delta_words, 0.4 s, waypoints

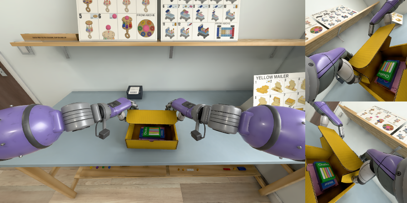R 92 330 349, -18 89 41, -53 -44 73, 27, tips 13 29 124, 21 76 125, 4 67 125, -13 67 122. L -100 330 353, 20 89 41, -55 44 -71, 34, tips 13 -25 124, 21 -77 125, 4 -69 125, -12 -69 122. Base. Head 0 36. Camera 478, 0 58 81, 100 0 0

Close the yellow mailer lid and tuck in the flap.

R down 4 near 11 tipaway 0 open 1t502500500i499500500m500500500r500500500 L right 1 down 4 near 9 cw 1 close 1t502500500i500502500m500500500r500500500
